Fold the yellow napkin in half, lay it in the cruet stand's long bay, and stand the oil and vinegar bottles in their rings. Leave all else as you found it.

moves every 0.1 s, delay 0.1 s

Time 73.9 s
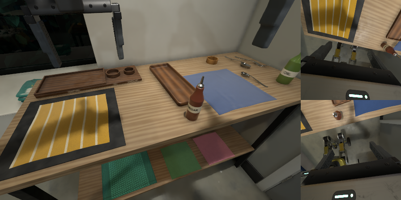C540 R550516305500600500595500532110e604488265 L465528314500600500595500532110e412503275

hold
R500498500 L500498500
R500492500e500492500 L500492500e500492500
R500484500e500483500 L500483500e500483500
R500477500e500477500 L500477500e500477500
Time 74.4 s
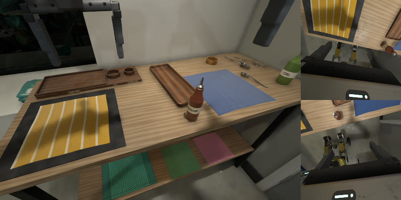C540 R550516305500600500595500532110e604489265 L465528314500600500595500532110e412504275

R500473500e498475500 L500473500e501475500
R500474500e498476500 L500474500e501476500
R500477500e499478500 L500477500e501478500
R500480500e500480500 L500480500e500480500
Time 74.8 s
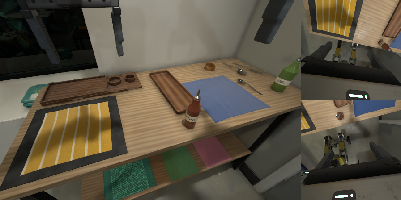C540 R550514305500600500595500532110e604487265 L465526314500600500595500532110e413502275

R500481500e500480500 L500481500e500480500
R500480500e500480500 L500480500e500480500
R500481500e500480500 L500481500e499480500
R500485500e502482501 L500485500e498482501
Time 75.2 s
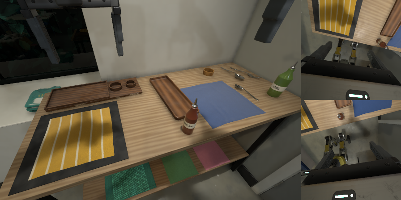C540 R550515305500600500595500532110e604487265 L465526314500600500595500532110e413502275

R500493500e503490501 Le498490501
hold
hold
hold
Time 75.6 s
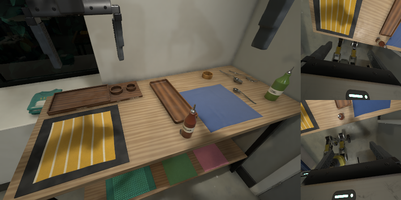C540 R550517305500600500595500532110e605488265 L465529314500600500595500532110e412503275

hold
hold
B501500500
B503500501
B504500503
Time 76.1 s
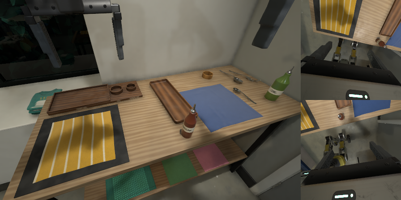C540 R550516305500600500595500532110e604488266 L465528314500600500595500532110e412503275

B506500504
B508500504
B509500505
B510500506
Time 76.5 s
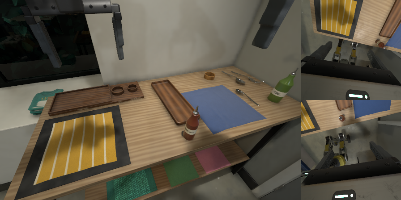C540 R550516305500600500595500532110e605488265 L465528314500600500595500532110e412503275

B510500506
B510500505
B509500505
B509500505
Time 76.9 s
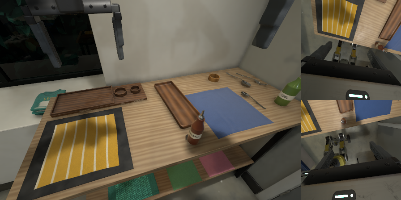C540 R550516305500600500595500532110e605488265 L465528314500600500595500532110e412503275

B508500504
B506500503
B504500503
hold
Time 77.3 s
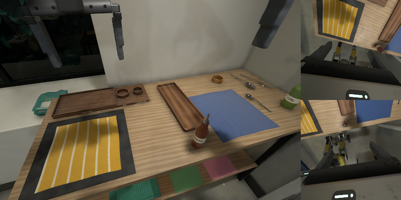C540 R550516305500600500595500532110e605488265 L465528314500600500595500532110e412503275

hold
hold
hold
hold
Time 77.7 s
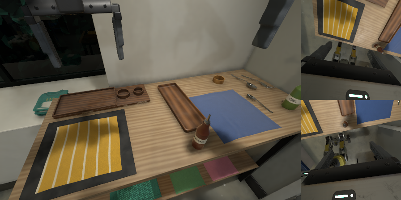C540 R550516305500600500595500532110e605488265 L465528314500600500595500532110e412503275

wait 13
L499501500
L498502500500499500500e497496497
L497503500500497500500e496494495
L495504499500496500496e494495494
L493507498500494500500e491495492
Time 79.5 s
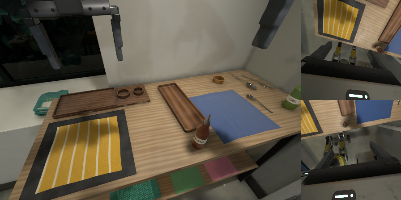C540 R550516305500600500595500532110e605488265 L464529314500600500594500534110e410502273

L490509499500492500493e489493490
L488512498500490500500e487493489
L486515498500488500495e485495488
L484518498500487500500e484501490
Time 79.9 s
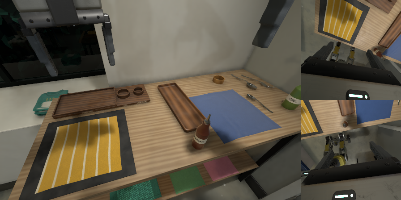C540 R550516305500600500595500532110e604488265 L460533313500600500590500544102e407500270

L482518498500486500496e484505491
L481519498500485500500
L481519498500485500495
L480519497500485500500
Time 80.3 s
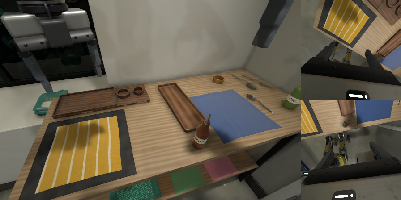C540 R550516305500600500595500532110e604488265 L452542312500600500577500564088e398502265

L481519497500485500495
L481519498500485500500
L481519498500485500495
L481519498500484500500
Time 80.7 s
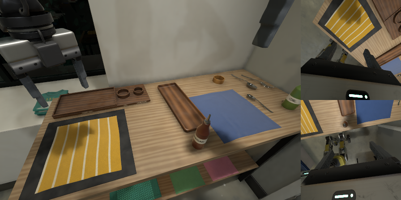C540 R550516305500600500595500532110e604488265 L443550311500600500561500579078e391506261

L481519498500484500495
L481519498500485500500
L481519498500485500495
L481519498500485500500
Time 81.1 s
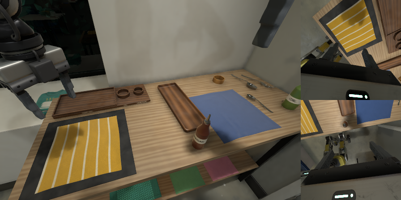C540 R550516305500600500595500532110e604488265 L435558310500600500541500591068e386510257

L481519498500485500496
L482520499500485500500e490507490
L482520499500485500495e492505491
L481519499500485500500
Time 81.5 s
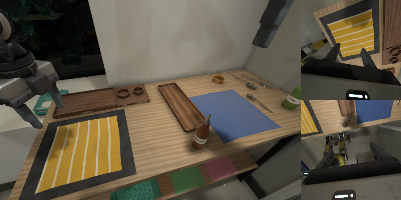C540 R550516305500600500595500532110e605488265 L427567310500600500519500598059e382513253

L481519498500485500495
L482519497500485500500
L483519497500485500496
L484517498500486500500
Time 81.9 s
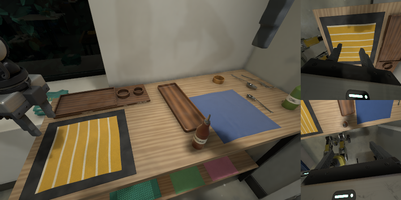C540 R550516305500600500595500532110e605488265 L420574309500600500499500600054e379516250

L484515498500488500500
L486513498500490500500
L489512499500491501496
L492509499500493500500
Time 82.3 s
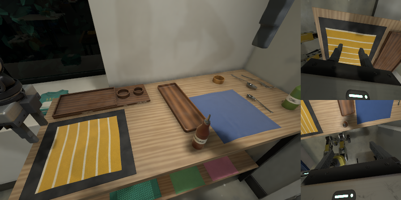C540 R550516305500600500595500532110e605488265 L414581308500600500481500598050e376520246

L494507500500495500500
L496504500500497500500
L498502500
hold
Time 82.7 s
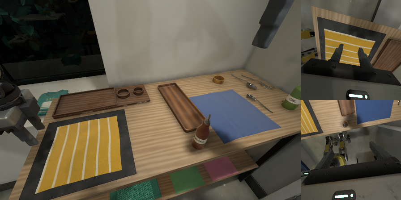C540 R550516305500600500595500532110e605488265 L411584308500600500473500596046e376521245

hold
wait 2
R499500500500501501500
R497501499499504504500
R495502498499507507500
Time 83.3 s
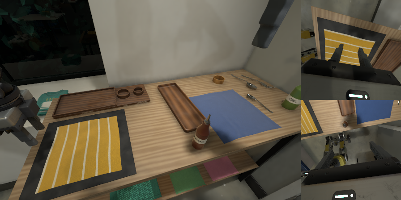C540 R550516305499600500595501530110e605488265 L411584307500600500473500596046e375521245

R492502498498509509500e505505495
R489501498497511512500e506505493
R487500497496514515500e508508493
R485499496494517517500e510511493
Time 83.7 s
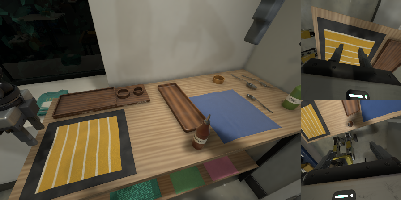C540 R546517304483599498597517516110e608491263 L411584308500600500473500596046e376521245

R482497496492519520500e510514493
R479493497490521522500e510515493
R477489497487522525500e510517494
R476484498483523527500e511519495
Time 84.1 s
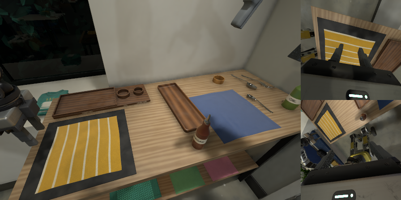C540 R539516303457590495590542488110e611495261 L411584307500600500473500596046e375521245

R477479499478524529500e511522496
R478473500473524530500e511524498
R479467502469522531500e510524500
R482462504464520531500e509525502
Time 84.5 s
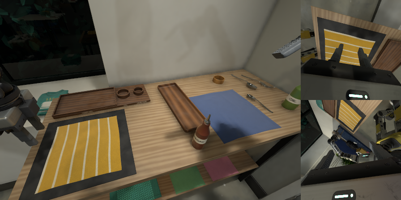C540 R528505302418557492549562438110e617507259 L411584308500600500473500596046e375521245

R487459507459518532500e507526504
R492457511454514532500e507527505
R496456515450510532500e504525510
R499458519447505531500e503525512
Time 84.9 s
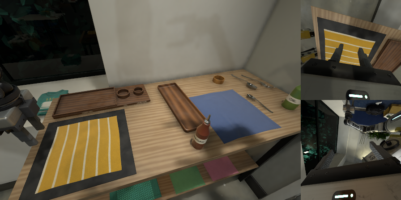C540 R523487306401508494508521403110e619518261 L411584308500600500473500596046e375521245

R502462523444500530500e501522514
R504468528441496529500e499521517
R502475532440492527500e497517519
R499483535439488525500e496514521
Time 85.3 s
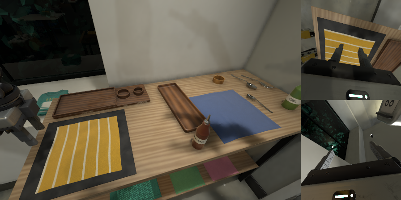C540 R524472317407464506517444419110e619526268 L411584308500600500473500596046e375521245

R494492539437486524500
R485503541436484522500
R474516543437484518500e487505531 Le501500500
R463528541440487512500e484498533 Le500500499
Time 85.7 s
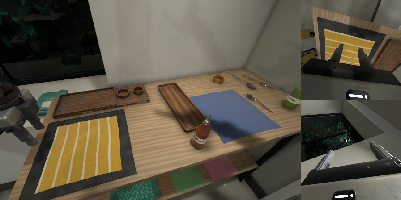C540 R521469331417450526549413488110e616530277 L411584308500600500473500596046e375521245

R452538534447491504500e480492534 L500500500500499500500
R443550528452494496500e475490538
R440557517461497488500e473488537
R444561506470499482500e469485534
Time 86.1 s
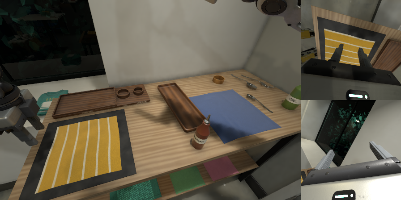C540 R498488347415479548550441563110e605526295 L411584307500600500472500596046e376521245

R449562497477498477500e469483530
R456562490482498474500e468484527
R465560484485497473500e468484523
R473556481488497473500e471481518
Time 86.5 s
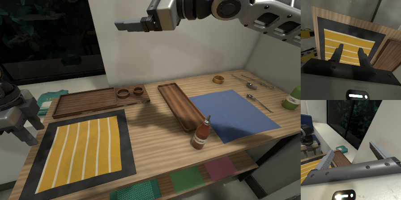C540 R479511346414518547533451581110e595522305 L411584308500600500472500596046e376521245

R481551480490497474500e471482515
R489546480492498475500e473484512
R495541480494498477500e476485509
R499534482495497479500e478486507 L500500500
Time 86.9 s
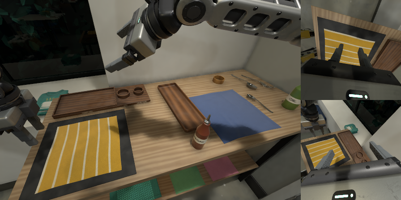C540 R471534337427557538512456589110e582514312 L411584308500600500472500596046e376521245

R502529484496498482500e481488505
R503523488497498485500e484489503
R504517490498498487500e486493503
R504512493499499490500e490495502
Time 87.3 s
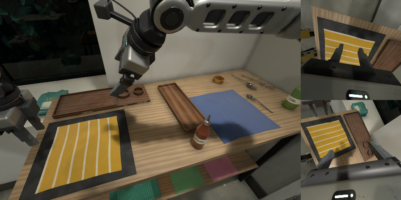C540 R471548330445578531496460592110e573508314 L411584308500600500472500596046e376521245

R502508495499500494500e493496501
R501504498
R500501500500500499500
hold
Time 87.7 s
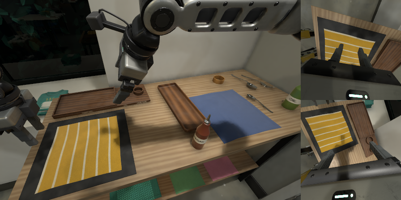C540 R472550328451582530492462592110e571507314 L411584308500600500472500596046e375521245

hold
R499500499
R499502499499499498495 L500501500
R497505498497499495500 L500503499
